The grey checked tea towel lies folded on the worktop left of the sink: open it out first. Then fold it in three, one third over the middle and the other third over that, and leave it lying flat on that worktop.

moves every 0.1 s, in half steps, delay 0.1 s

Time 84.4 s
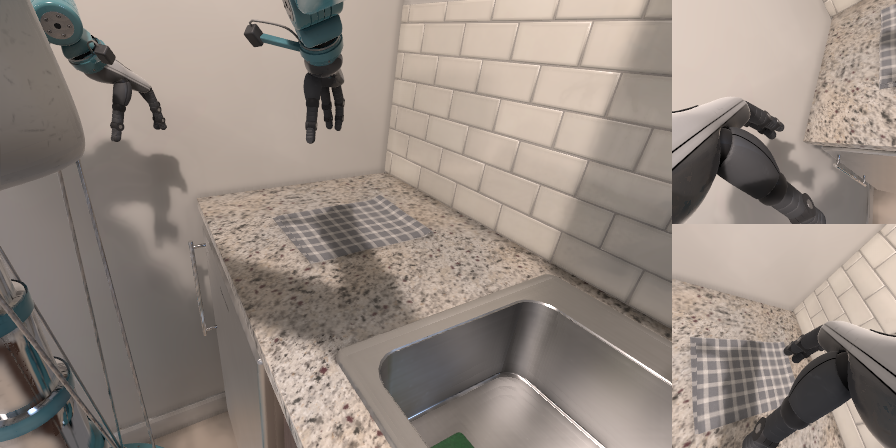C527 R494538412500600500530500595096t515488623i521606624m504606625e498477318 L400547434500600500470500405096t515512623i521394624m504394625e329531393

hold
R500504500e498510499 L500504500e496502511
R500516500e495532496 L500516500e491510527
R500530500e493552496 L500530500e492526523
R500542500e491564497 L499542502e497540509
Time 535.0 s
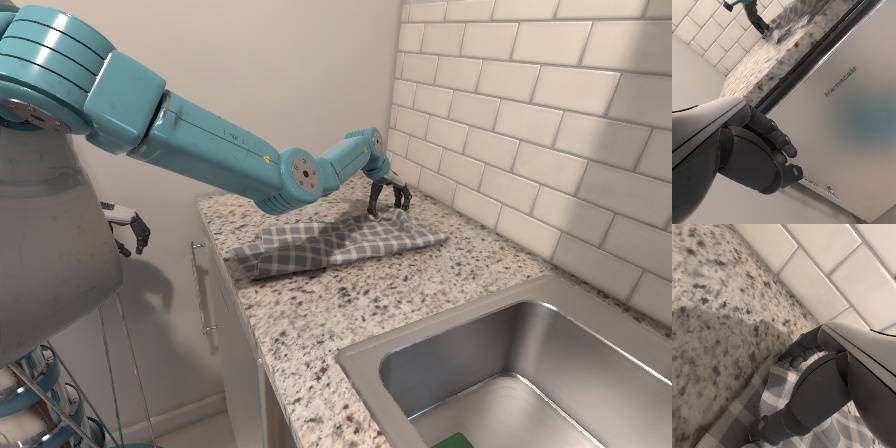C527 R535601463500600500583500555072t515504624i521588626m504593625e481554385 L385616429516598507410518459010t515466624i521441625m504440625e287582393

R496512494t500509499i500495499m500494500
R496512494i500497499m500494500
R496510494i500498499m500494500
Rt500502500
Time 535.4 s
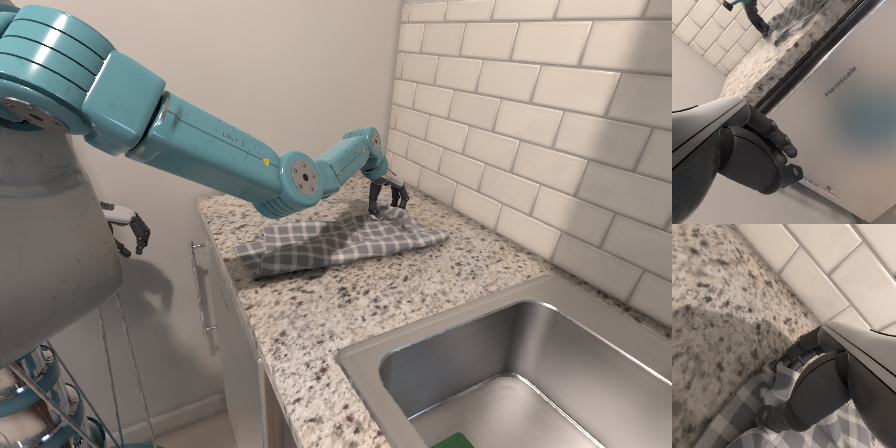C527 R534601462500600500583500555052t515515624i521579625m504585625e481555384 L385616429516598507410518459010t515466624i521441625m504440625e287582393

Ri500499500m500496500
hold
Rt500500501
Rt500499500
hold
R504508499501500498500t500499500
R506508502
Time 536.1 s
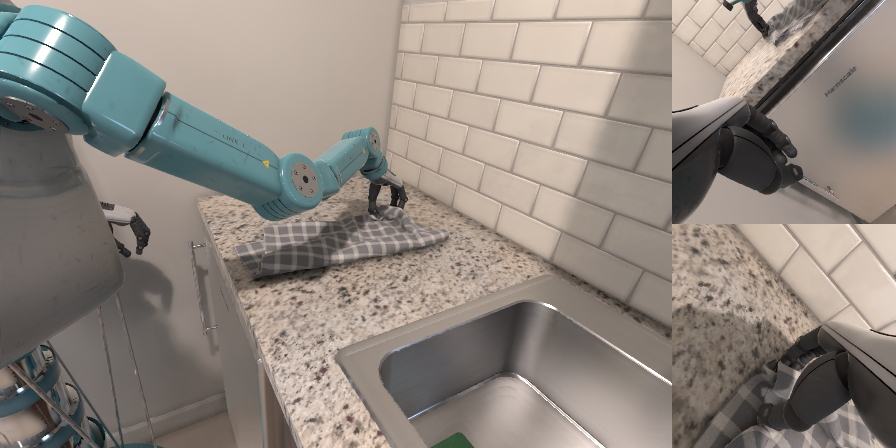C527 R534601462500600500584500555047t515517624i521577625m504580625e481555383 L385616429516598507410518459010t515466624i521441625m504440625e287582393

R509506503501500498500
R509506505501500496500
R511506506
R509506503
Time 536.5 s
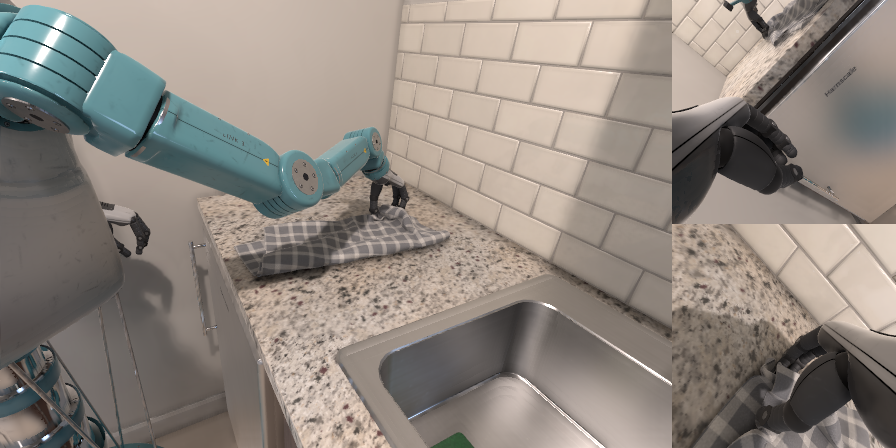C527 R535601463501600501584499555050t515513624i521577625m504579625e481554384 L385616429516598507410518459010t515466624i521441625m504440625e287582393

R506506502501500498500
hold
hold
hold
R501498503
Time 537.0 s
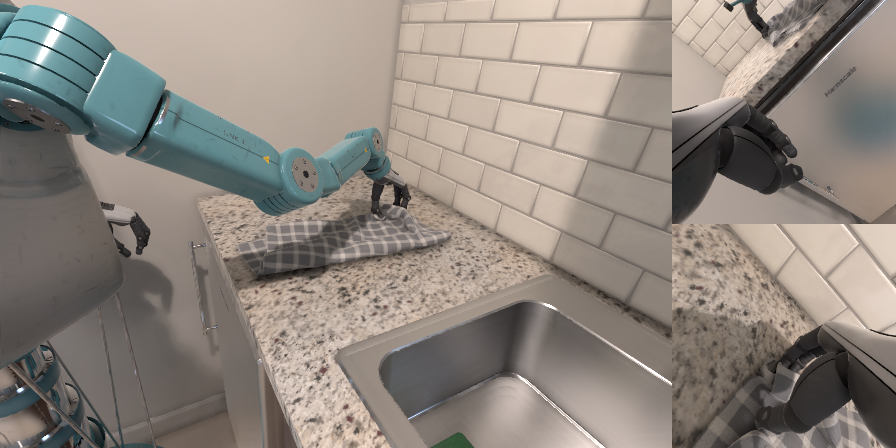C527 R536601463501600501583498555050t515513624i521577625m504579625e481554385 L385616429516598507410518459010t515466624i521441625m504440625e287582393

R501492504501500496500t500502500i500501500
R501486504504498495500t500501500i500502500
R499482502504498495500
R497470503504500495500
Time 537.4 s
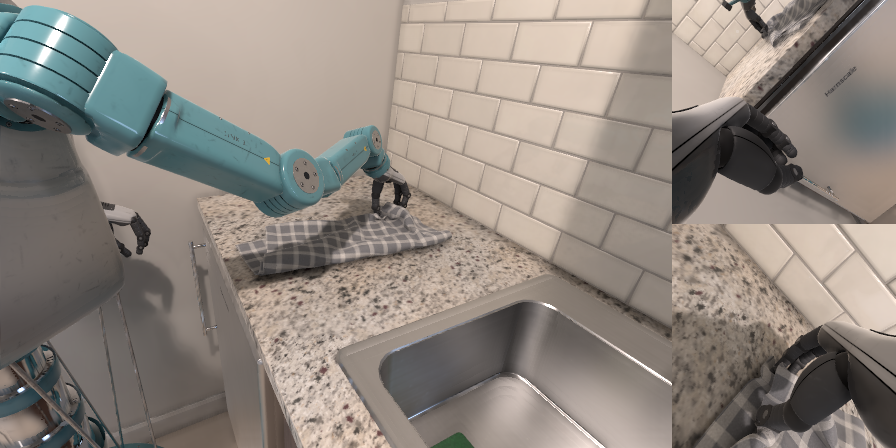C527 R536599464504600502583496556049t515515624i521578625m504579625e481554384 L385616429516598507410518459010t515466624i521441625m504440625e287582393

R491462501504500495500
R484460492502500494500
R477460482501498496500
R467458472
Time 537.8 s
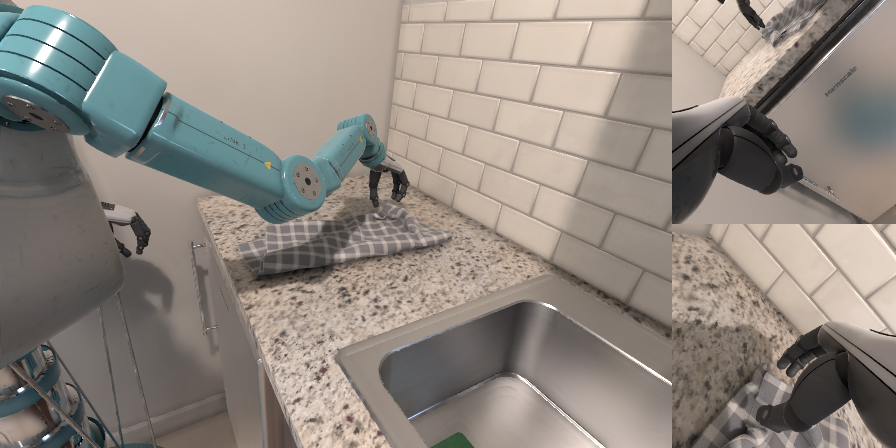C527 R534592464507600504583492555049t515515624i521579625m504579625e482555381 L385616429516598507410518459010t515466624i521441625m504440625e287582393

R463458466499498502500
R460458463499498502500
R462462464499496502500
R470468469
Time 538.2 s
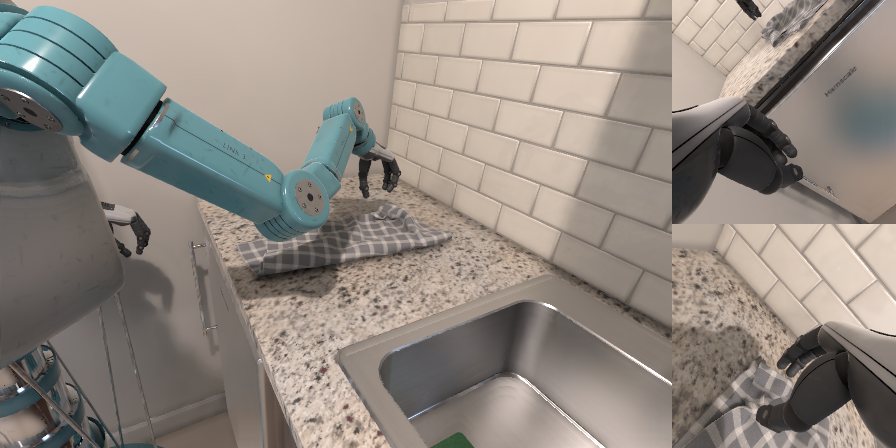C527 R526582456508600505582491557050t515515624i521579625m504579625e483559374 L385616429516598507410518459010t515466624i521441625m504440625e287582393

R478478478497498501500
R487488489
hold
R500500500499500502500
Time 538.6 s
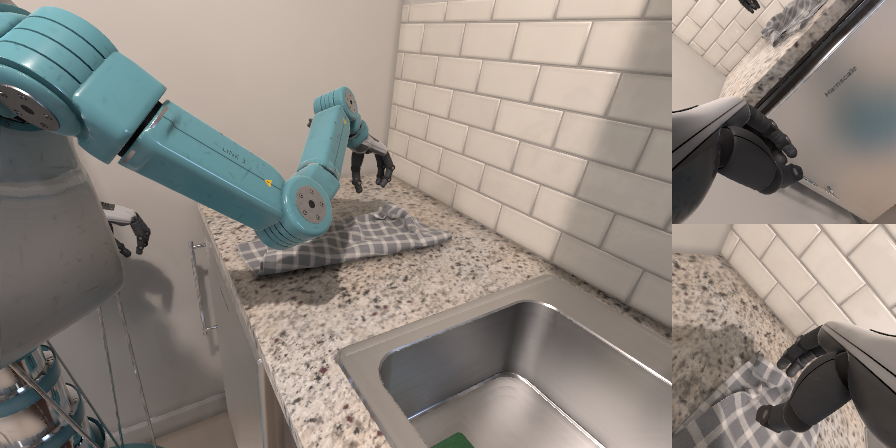C527 R522578452507600505581491558050t515515624i521579625m504579625e484560369 L385616429516598507410518459010t515466624i521441625m504440625e287582393

hold
hold
R500490500e497492501 L500490500e500492500
R500474500e490480505 L500476500e500476500
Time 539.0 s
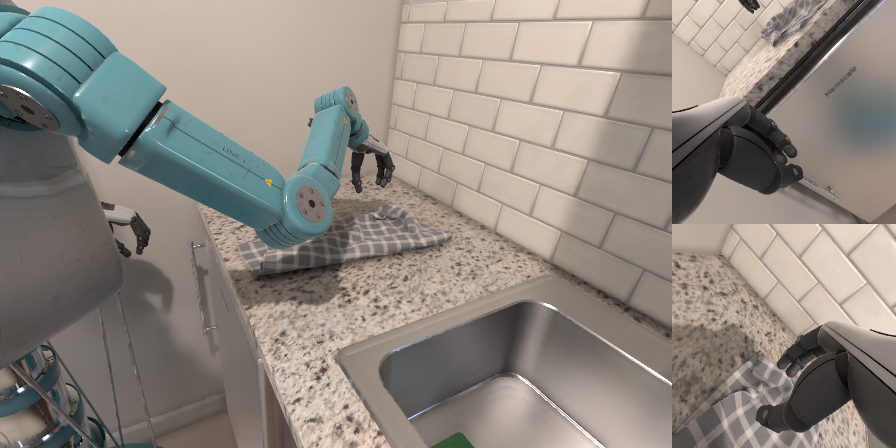C527 R522578452506600504581492558050t515515624i521579625m504579625e484560370 L385616429516598507410518459010t515466624i521441625m504440625e287582393

R500456500e485468508 L500460500e500462500
R500448500e486460510 L500450500e502456501
R500448500e487458508 L500448500e502456501
R500454500e488460504 L500452500e500456500
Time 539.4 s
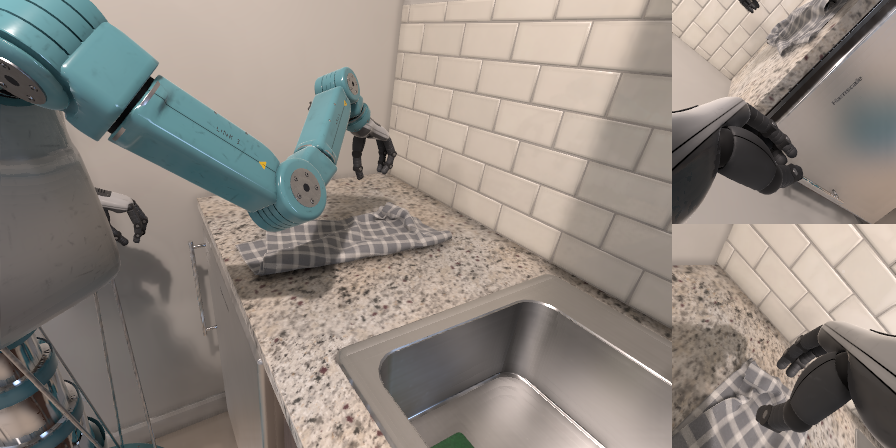C527 R522568452507600505581492558050t515515624i521579625m504579625e482554371 L385607429516598507410518459010t515466624i521441625m504440625e287575394

R500460500e488462504 L500456500e500456500
R500460500e489462503 L500458500e500456500
R500460500e488462504 L500460500e500456500
R500466500e486464504 L500466500e499456497
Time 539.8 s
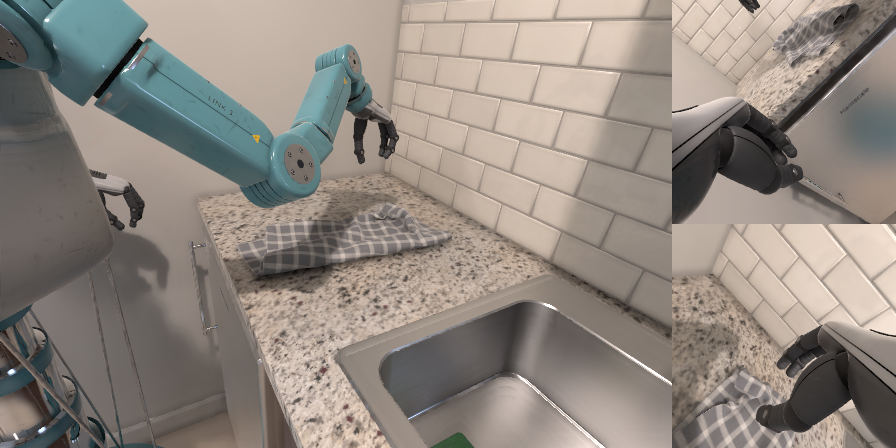C527 R522560452506600505581492558050t515515624i521579625m504579625e480545373 L385598429516598507410518459010t515466624i521441625m504440625e287566394

R500478500e485472501 L500478500e499462497
Re489488503 Le499482497
hold
R502502501
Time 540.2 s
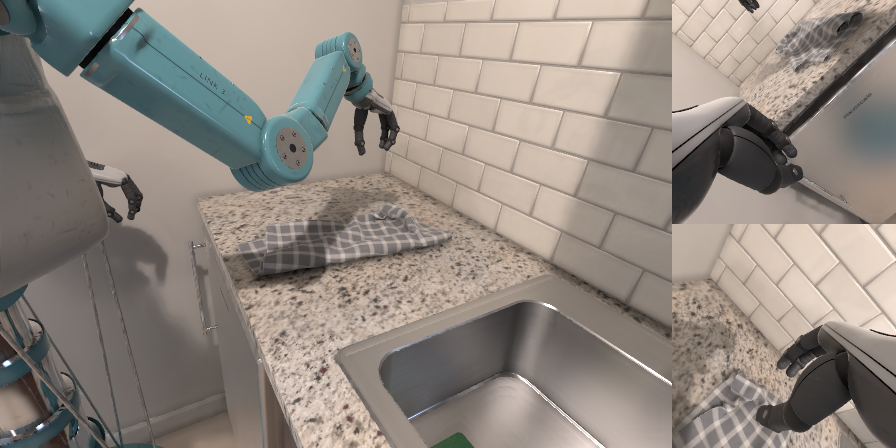C527 R522555452506600504581492558050t515515624i521579625m504579625e477539373 L385594429516598507410518459010t515466624i521441625m504440625e287559393

hold
hold
R489502490t500505500i500496500m500496500
R477508480499500502500
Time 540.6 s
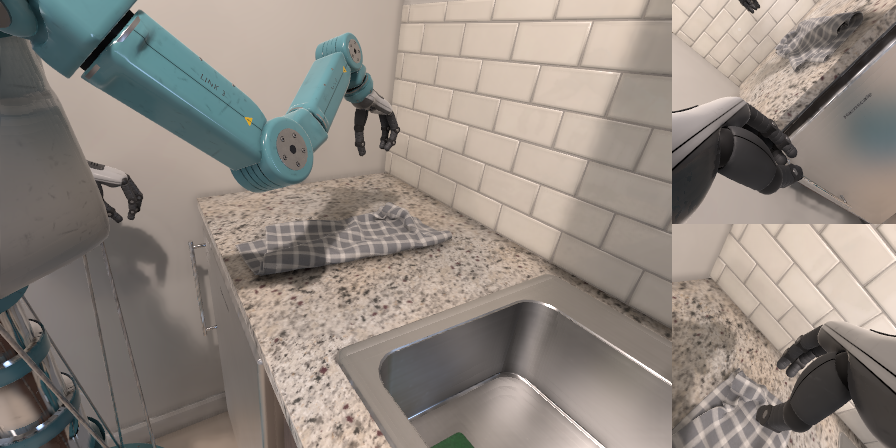C527 R522555452506600504581492558049t515515624i521579625m504579625e477540373 L385594429516598507410518459010t515466624i521441625m504440625e287559393

R459514465497500503500t500505500i500495500m500496500
R444520452496500505500t500504500i500496500m500496500
R431526441496500507500i500498500m500500501
R425528435495500509500t501512498i500493499m500497500
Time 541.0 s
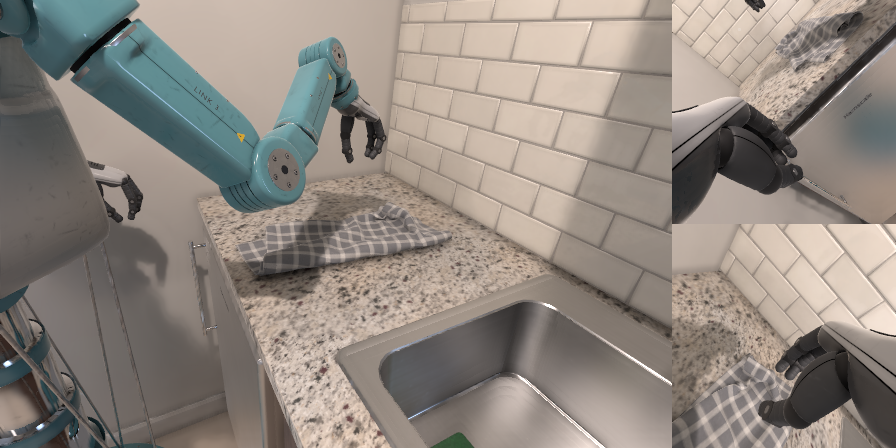C527 R512559444504600503581495558038t515521624i521573625m504574625e475545367 L385594429516598507410518459010t515466624i521441625m504440625e287559393

R422530432495502509500t500501500i500500501m499500500
R422530432494502506500t500507498i500495499m500496499
R424532432494502506500t499495501i500502501m500499501
R421534433493502508500m500499500
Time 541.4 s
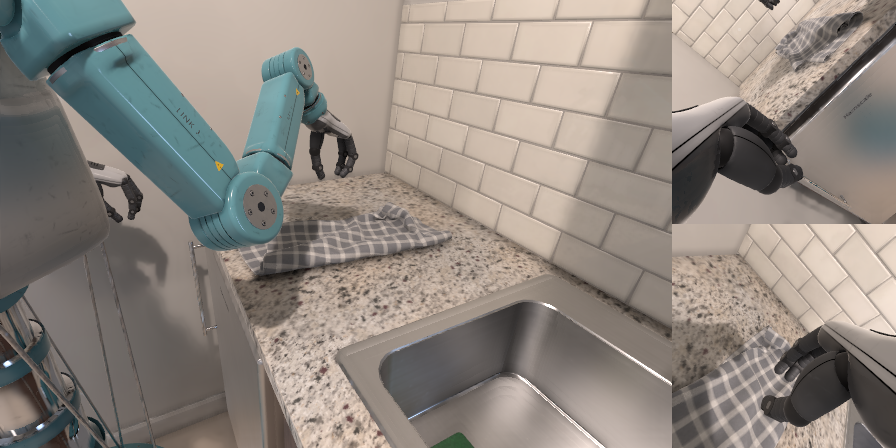C527 R496565429500600500582500558029t516527623i521569625m504572625e468553355 L385594429516598507410518459010t515466624i521441625m504440625e287559393

R420534435495502509500
R420536437495502509500i500501500
R420538435493504508500
R422538438493504508500
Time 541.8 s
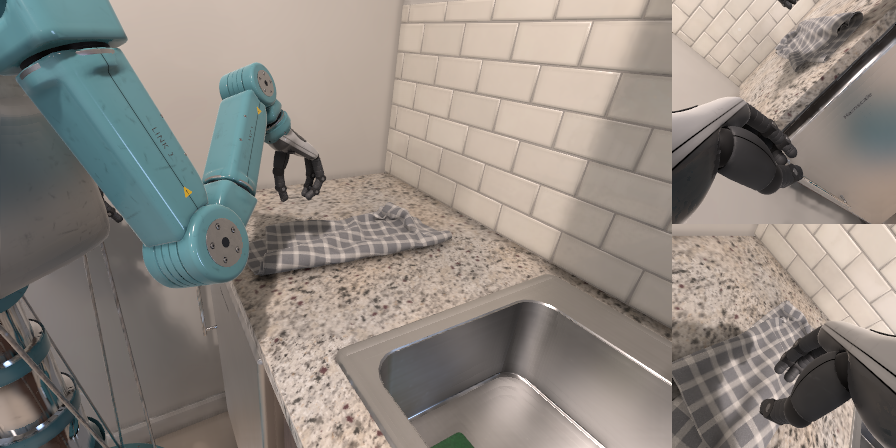C527 R479572415494600497582507556035t515522624i521572626m504571625e459559342 L385594429516598507410518459010t515466624i521441625m504440625e287559393

R429534442496504507500
R437530449496504505500e465504446
R451522463496502505500e475500460
R468516475 L500500500
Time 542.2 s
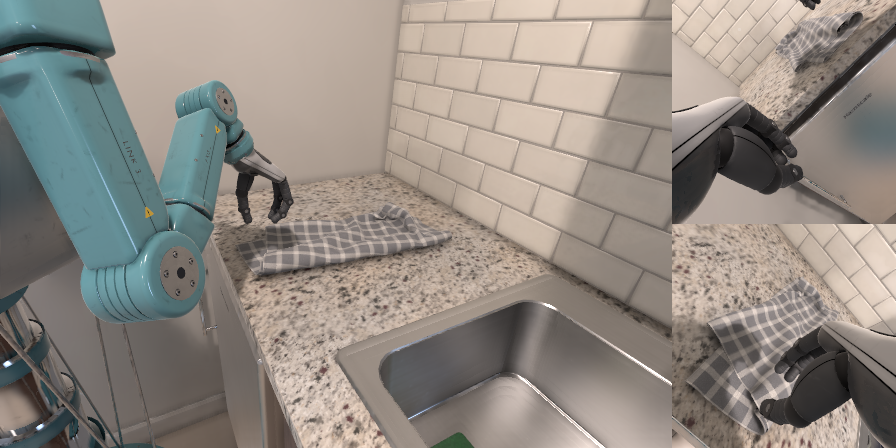C527 R464579404490599494584512554035t515522624i521572626m504571625e450561329 L385594429516598507410518459010t515466624i521441625m504440625e287559393

R485508489
R495502496497500501500
hold
hold
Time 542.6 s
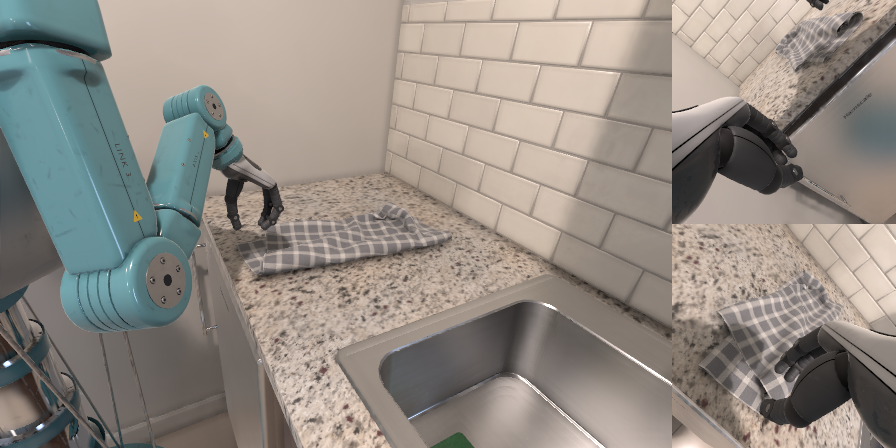C527 R461580401489599493584513553035t515522624i521572626m504571625e447561326 L385594429516598507410518459010t515466624i521441625m504440625e287559393

R505510497501508498500t500498500i500501500m500502501
R509520492504516495500
R513528487505524491500i500501500m500502500
R516534484506528489500
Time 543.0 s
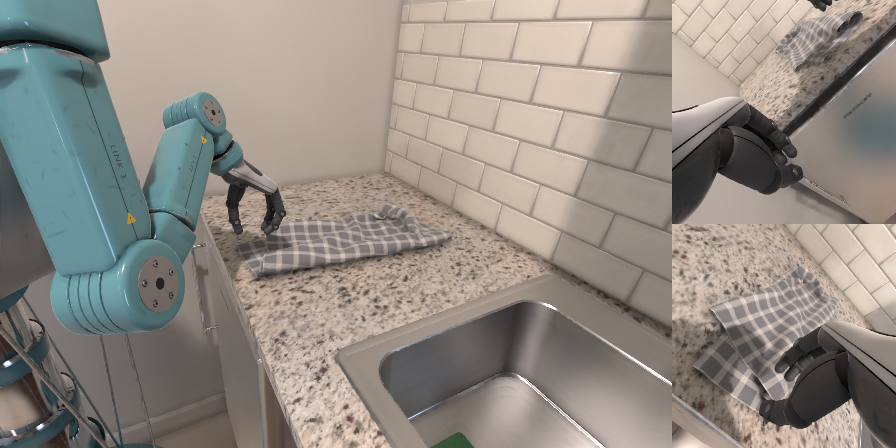C527 R462583400490599495588511547037t515521624i521573626m504573626e446561324 L385594429516598507410518459010t515466624i521441625m504440625e287559393

R515540486504528489500
R515544488504524489500
R513542492504520489500
R511538493503516491500
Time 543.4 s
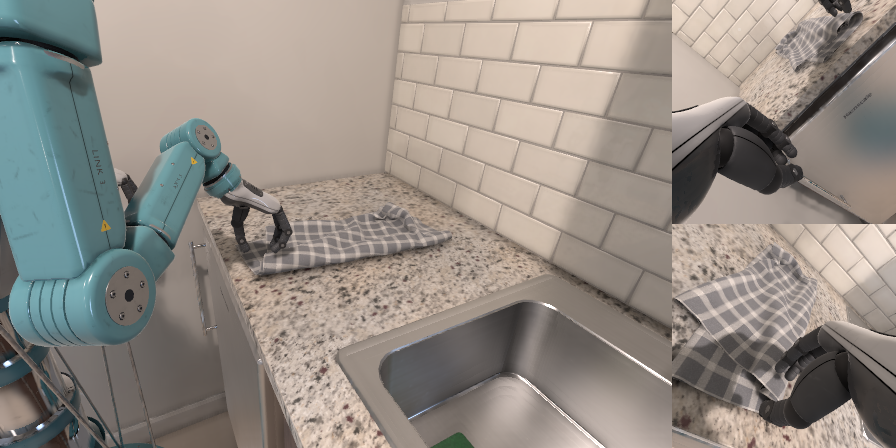C527 R466590398497600499595504531038t515520624i521573626m504574625e440561320 L385594429516598507410518459010t515466624i521441625m504440625e287559393

R505530497502510494500
R503524499501504496500
R500520500
R500518500e506498496
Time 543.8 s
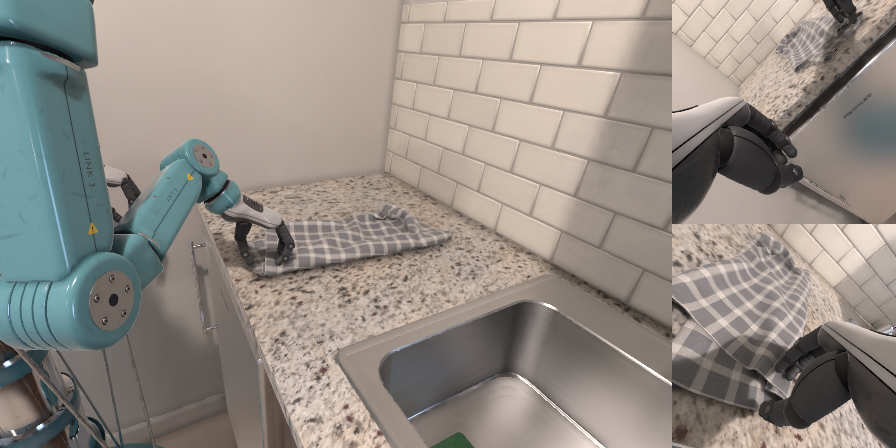C527 R468598397502600500597498523038t515520624i521573626m504574625e437561319 L385594429516598507410518459010t515466624i521441625m504440625e287559393

hold
R501504498
Rm500499500
R500500500
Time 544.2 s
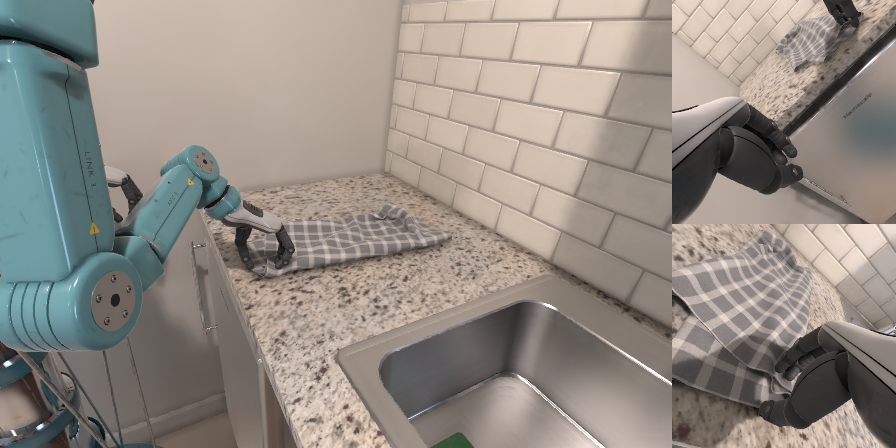C527 R467600397502600500597498523038t515520624i521573625m504574625e437561318 L385594429516598507410518459010t515466624i521441625m504440625e287559393

hold
Rm500500501
hold
R500502500
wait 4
Rm500500499
R500502500
hold
hold
hold
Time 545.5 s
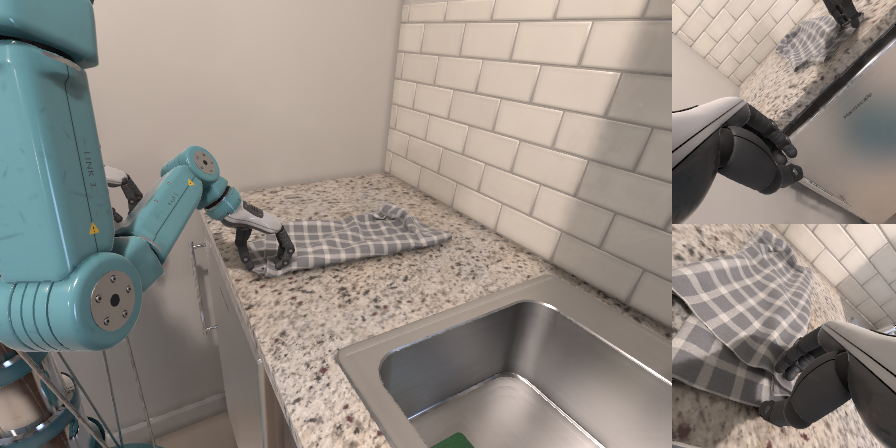C527 R467600397502600501597498523038t515520624i521573625m505574625e437561318 L385594429516598507410518459010t515466624i521441625m504440625e287559393

Ri500501500
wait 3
Rm501500501
R500502500
hold
hold
Rm499500500
hold
Rt500502500i500498500m499498500
R502502501t500505500i500495500m500495500
R504500499i500495500m500495500
R504500499t500505500i500495500m500495500
R504502501t500504500i500495500m500495500
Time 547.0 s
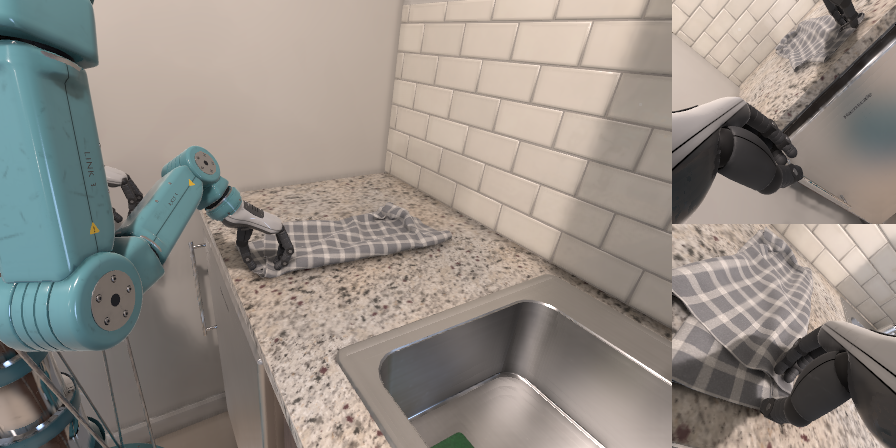C527 R468600397502600501597498523031t515524624i521570625m504570625e437561318 L385594429516598507410518459010t515466624i521441625m504440625e287559393

R506502502t500504500i500495500m500495500
R506500502t500504500i500494500m500495500
R504500501t500504500i500494500m500495500
R504502501t500504500i500494500m500495500
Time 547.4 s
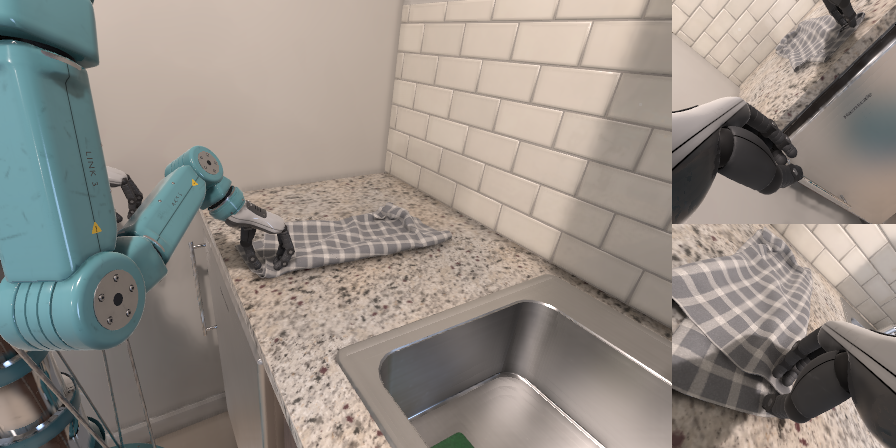C527 R469600398502600501597498523021t515529624i521564626m504564625e438561318 L385594429516598507410518459010t515466624i521441625m504440625e287559393

R506502500t500504500i500494500m500495500
R506500500t500505500i500494500m500495500
R506500502t500505500i500493500m500495500
R506502502t500505500i500493499m500495500
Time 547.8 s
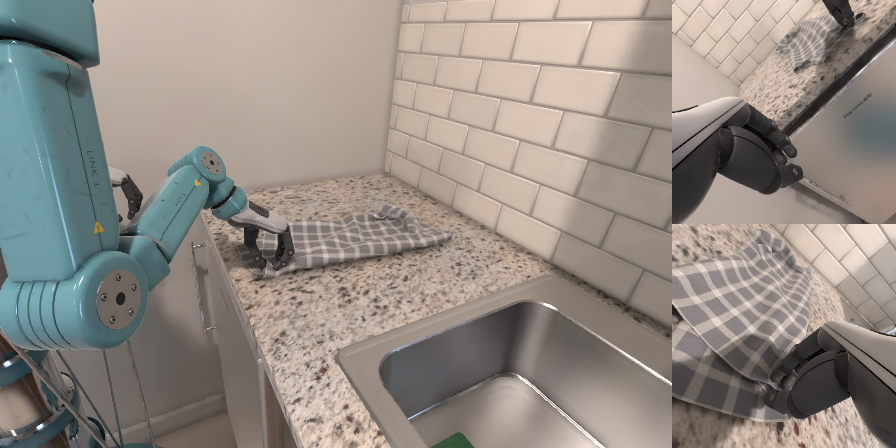C527 R470600398502600501597498523010t515533625i521557626m504558625e439561319 L385594429516598507410518459010t515466624i521441625m504440625e287559393

R506502500t500506500i500492499m500494500
Rt500506499i500493498m500494499
R504500501t500507499m500494499
R502502501t500503499m500494499
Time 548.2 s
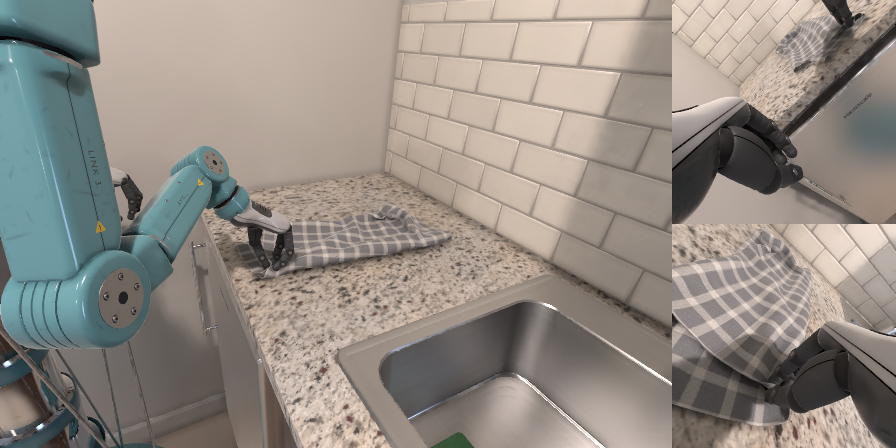C527 R471600398502600501597498523001t516536625i521550625m504553626e439561319 L385594429516598507410518459010t515466624i521441625m504440625e287559393

Rt500512496i499495498m500497498
Rt501524491i498487494m500494496
Rt503534485i497480490m501491494
Rt503533485
hold
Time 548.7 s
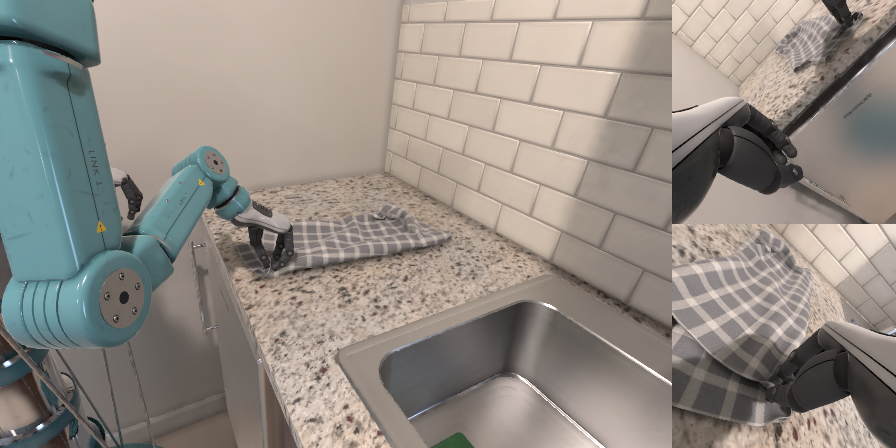C527 R471600398502600500597498523000t515538625i521550625m504551625e439561319 L385594429516598507410518459010t515466624i521441625m504440625e287559393

hold
hold
R501490496
R503482492500498500500
R505480485499494502500
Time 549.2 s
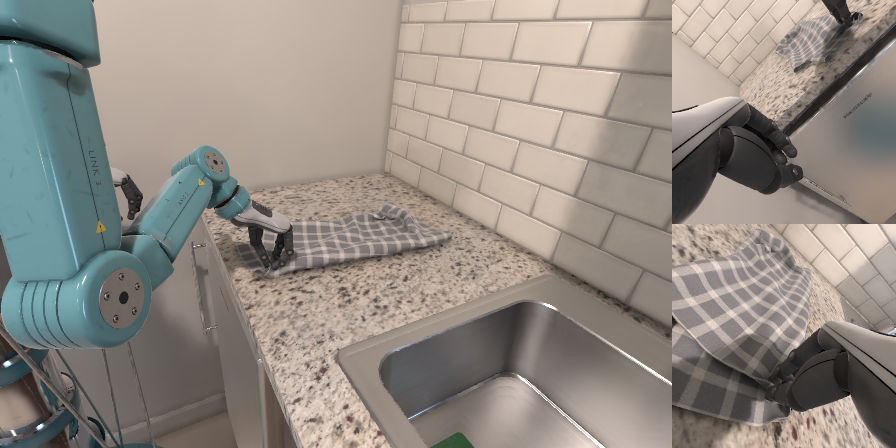C527 R471599398502600500597498523000t516538625i522550625m505550625e439561319 L385594429516598507410518459010t515466624i521441625m504440625e287559393

R507482479499492502500
R507484473499492502500
R508488471499490502500
R508492471499490502500
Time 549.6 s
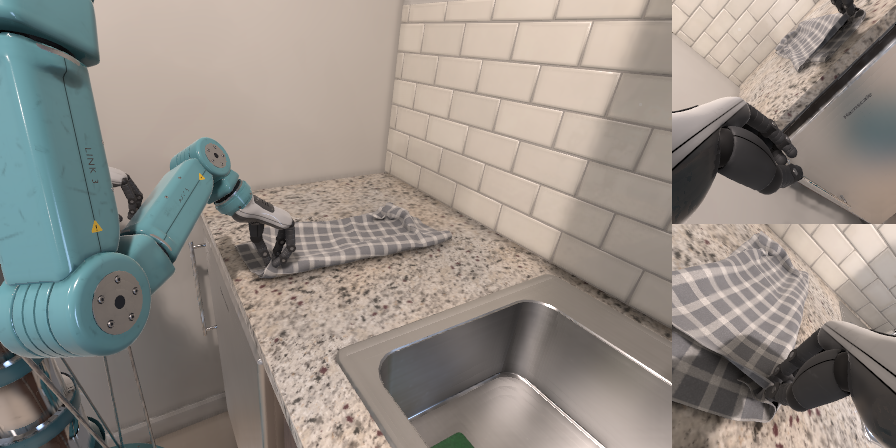C527 R472595394501600500596499528000t516538625i522550625m505550625e441559314 L385594429516598507410518459010t515466624i521441625m504440625e287559393

R508494471500488500500
R510500472500488500500
R510504470500490500500
R510506472500492500500
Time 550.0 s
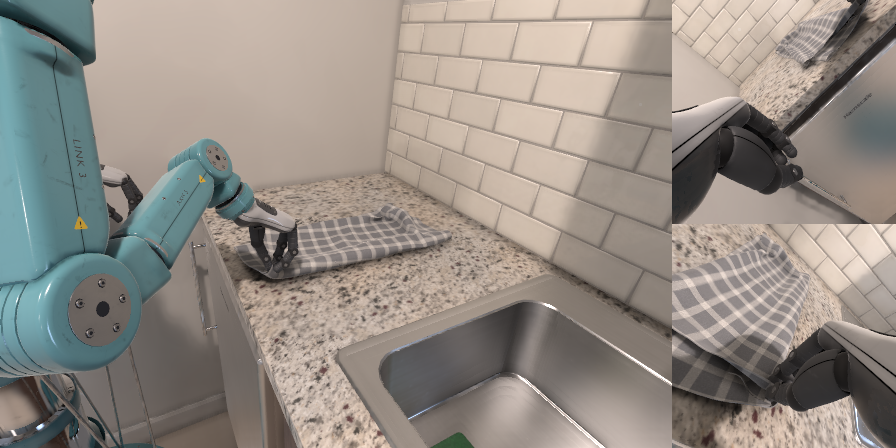C527 R474594387500600500593500536000t516538625i522550625m505550625e444554305 L385594429516598507410518459010t515466624i521441625m504440625e287559393

R506506477500492500500
R503504486500494500500
hold
hold
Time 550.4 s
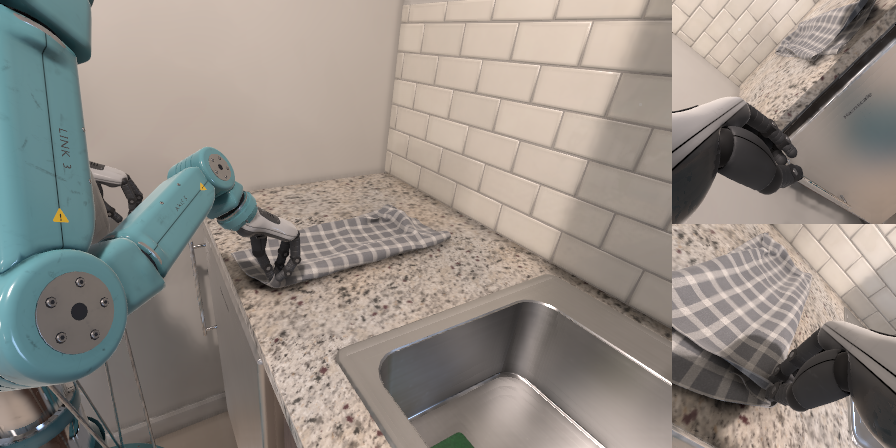C527 R476595383500600500591500541000t516538625i522550625m505550625e445549299 L385594429516598507410518459010t515466624i521441625m504440625e287559393

hold
hold
R499506496
R500512494
R498516493e503494492
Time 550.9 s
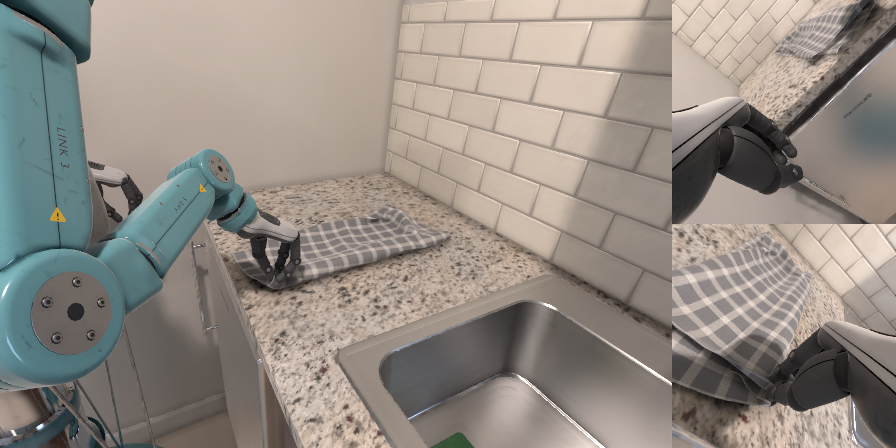C527 R476596382500600500591500541000t516538625i522550625m505550625e445549299 L385594429516598507410518459010t515466624i521441625m504440625e287559393

R498514493e503494492
R499508496
hold
hold
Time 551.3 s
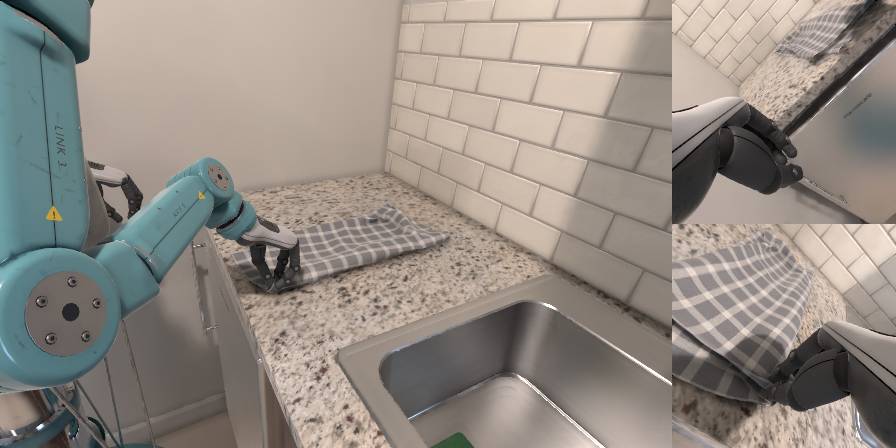C527 R475598381500600500591500541000t516538625i522550625m505550625e445548297 L385594429516598507410518459010t515466624i521441625m504440625e287559393

hold
Rt502528487i497484492m500493496
Rt500511494i499499498m499504499
Rt499491499i500515500m499515500
Rt499483500i500520501m499520501
Rt499480501i499519500m499518501
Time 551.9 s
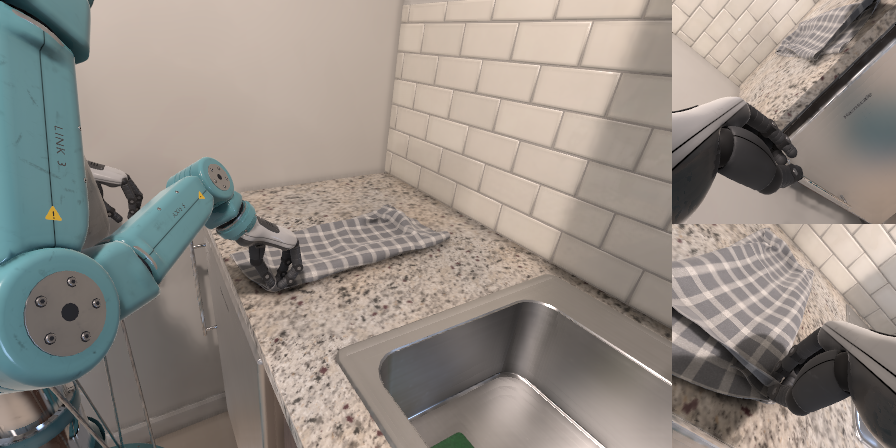C527 R475598381500600500591500541000t516540623i522553625m505555624e445548297 L385594429516598507410518459010t515466624i521441625m504440625e287559393

Rt500489501m500509501
Ri499504500
hold
hold
Ri500499500
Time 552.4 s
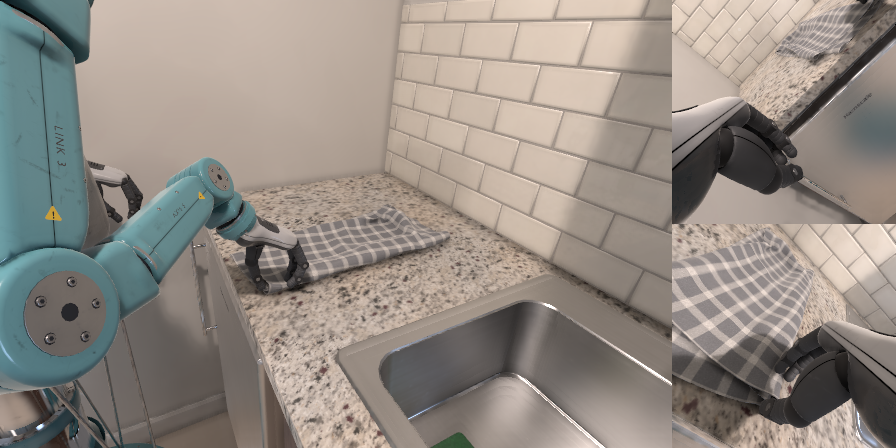C527 R475598381500600500591500541035t515522625i521571626m504572626e445548297 L385594429516598507410518459010t515466624i521441625m504440625e287559393

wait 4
R498496499
R494488498
R490478499499500502500
R488468504499498504500
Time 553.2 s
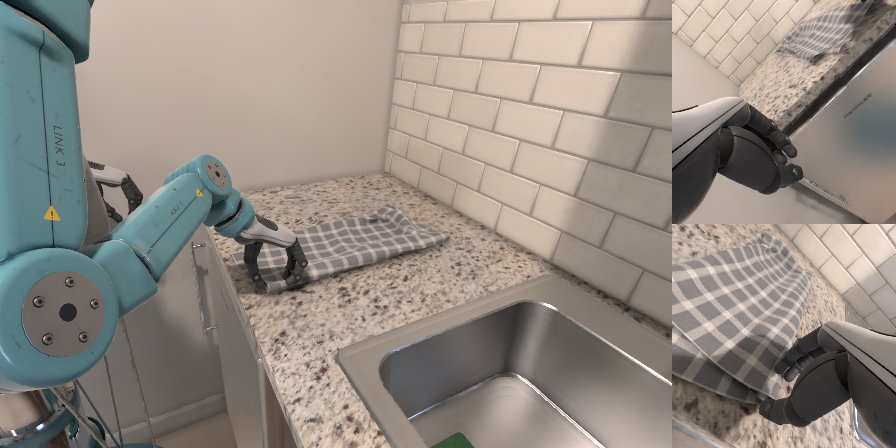C527 R475597381500600500591500541035t515522625i521571626m504572626e445548297 L385594429516598507410518459010t515466624i521441625m504440625e287559393

R486460516498498506500
R483454524496498507500
R477456537495496509500
R470466551495494509500
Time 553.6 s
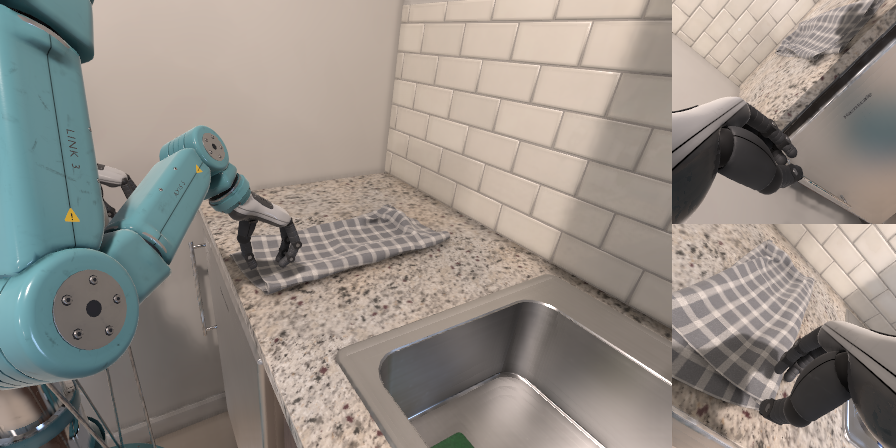C527 R471588384496600498590505543035t515522625i521571626m504572626e447550301 L385594429516598507410518459010t515466624i521441625m504440625e287559393

R466472563495492509500
R466476564495492509500e518534590
R471480556497494508500
R478486541498496506500
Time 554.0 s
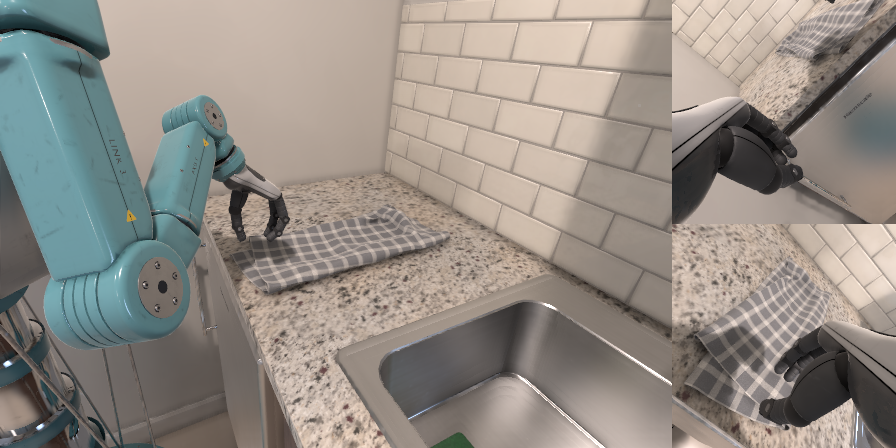C527 R464582397490599494587512547035t515522625i521571626m504572626e450558318 L385594429516598507410518459010t515466624i521441625m504440625e287559393

R485492525499496504500
R492496510
hold
hold
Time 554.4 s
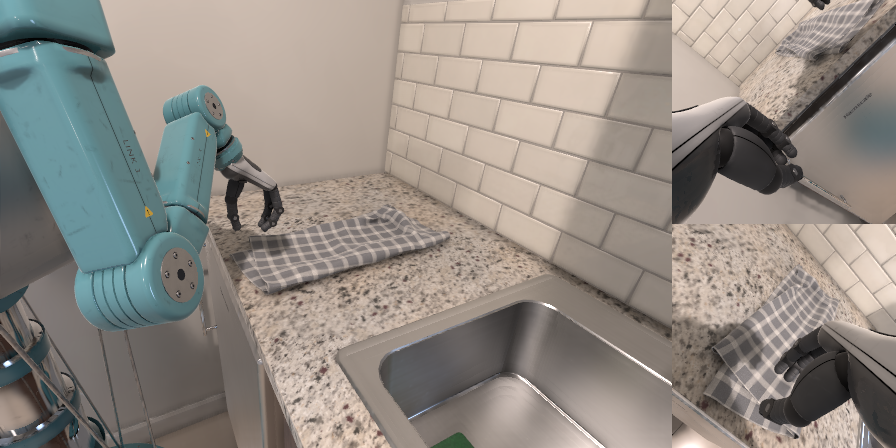C527 R461581401488599493586514549035t515522625i521571626m504572626e451560326 L385594429516598507410518459010t515466624i521441625m504440625e287559393

R504508489501502498500t500499500i500502500m500501500
R508518475501504496500
R513526462504508493500
R513532454505508491500t500499500
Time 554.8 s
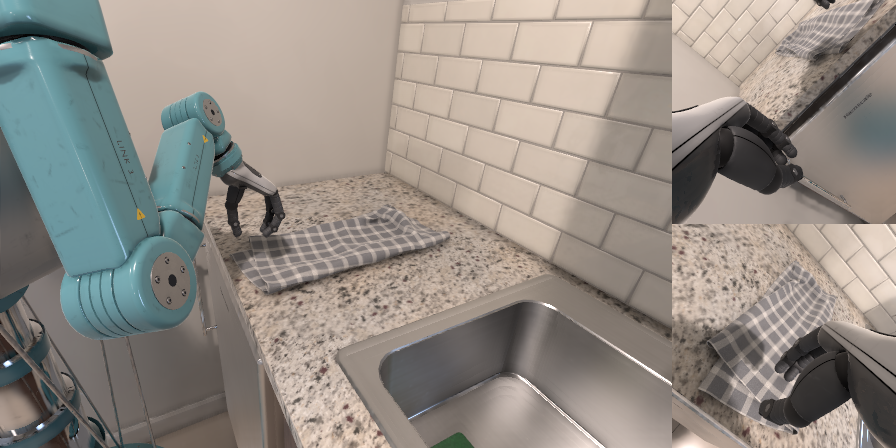C527 R462583398490599494587512547037t515521625i521573626m504573626e450560322 L385594429516598507410518459010t515466624i521441625m504440625e287559393

R515538450506510489500
R514540452506510487500
R511536461506510487500
R507528473504508489500
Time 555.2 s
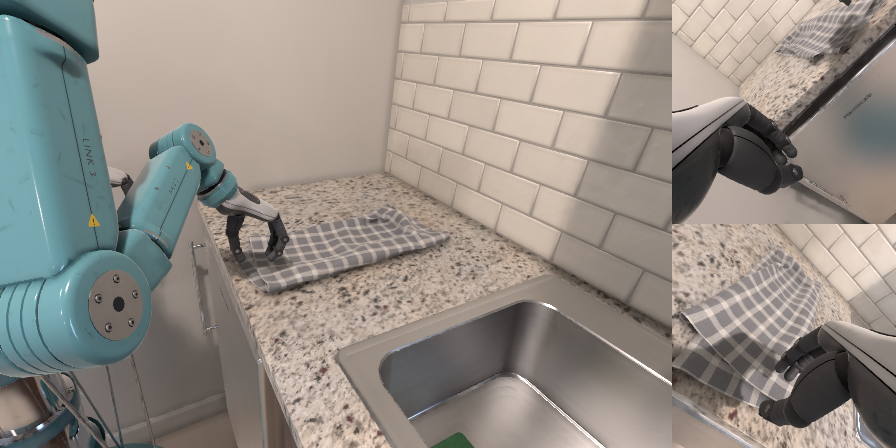C527 R466591388497600499591503541038t515521625i521573626m504573626e446554307 L385594429516598507410518459010t515466624i521441625m504440625e287559393

R503516486502506494500
R502506494501502498500
hold
hold
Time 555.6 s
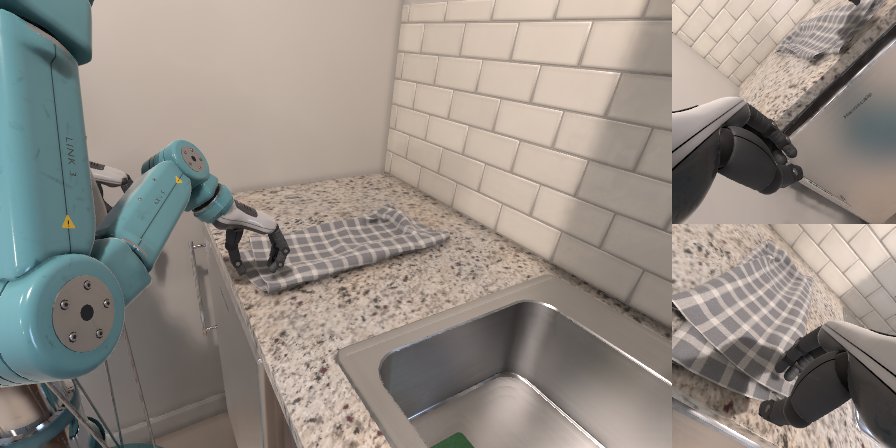C527 R467594385501600501592499538038t515521625i521573626m504573626e443552302 L385594429516598507410518459010t515466624i521441625m504440625e287559393

R503504505t500504500i500496500m500496500
R507508511t500506500i500494500m500494500
R508512513501498498500t500506500i500494500m500494500e511504510
R507516511t500504499i500497499m500498499
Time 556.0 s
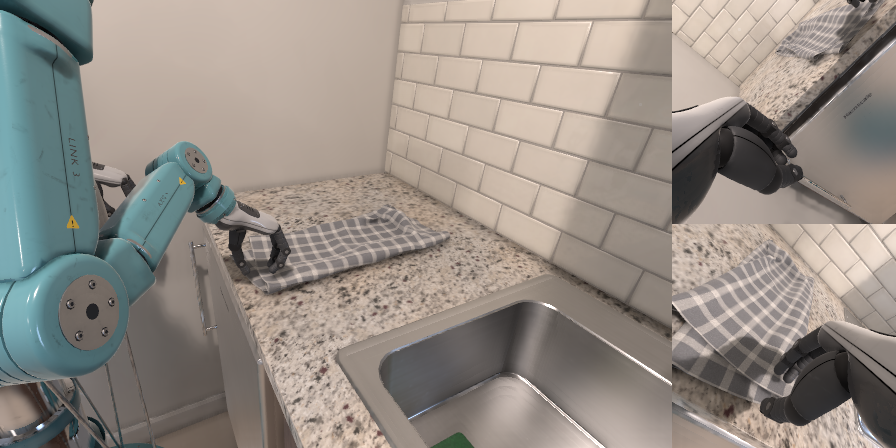C527 R468595387501600501592499538029t515525625i521569626m504569626e443553303 L385594429516598507410518459010t515466624i521441625m504440625e287559393

R504516508500498500500t501510497i500493498m500496498
R503514505t500501500i500499500m500499500
R501512503
R500512500
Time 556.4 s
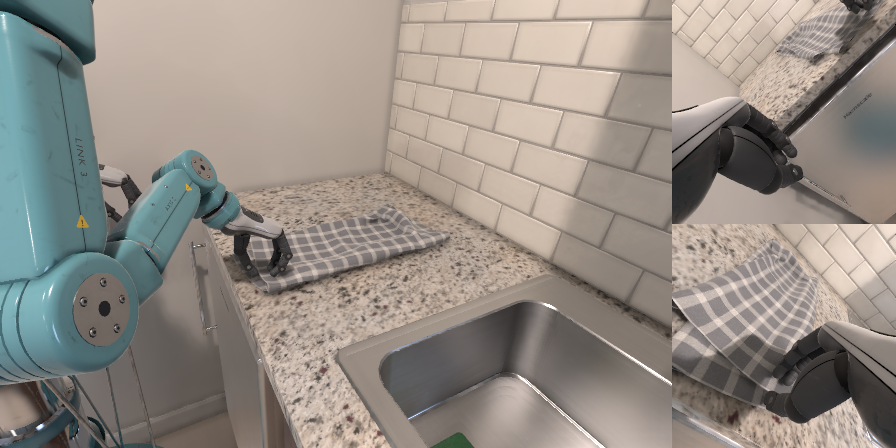C527 R468598388502600501592498539020t516530624i521564625m504565625e444553304 L385594429516598507410518459010t515466624i521441625m504440625e287559393

R500508500
hold
R500500500501500498500
hold
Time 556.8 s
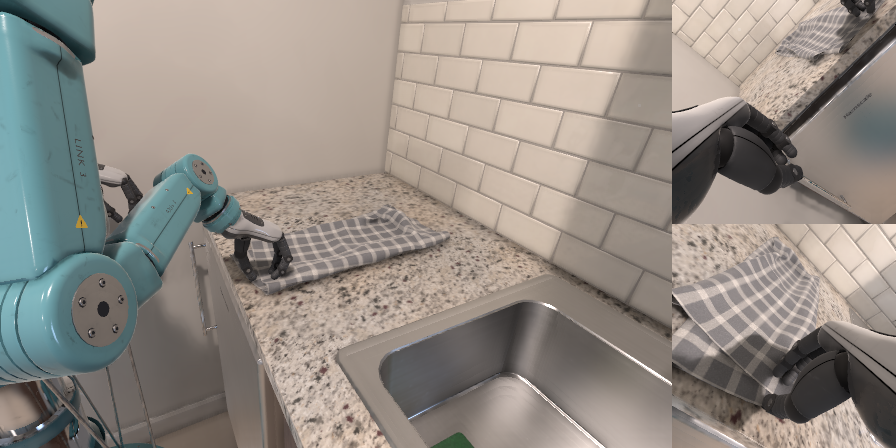C527 R468599388502600501592498539023t515528624i521566625m504566626e444553304 L385594429516598507410518459010t515466624i521441625m504440625e287559393

hold
hold
R500502500
hold
R500502500
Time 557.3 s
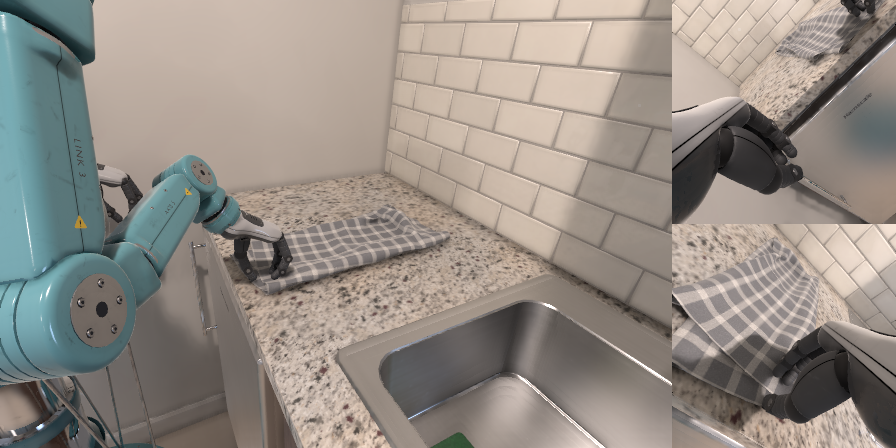C527 R468600388502600501592497539023t515528624i521566625m504566626e444553304 L385594429516598507410518459010t515466624i521441625m504440625e287559393

R500502500
R500502500
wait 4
R500502500
hold
hold
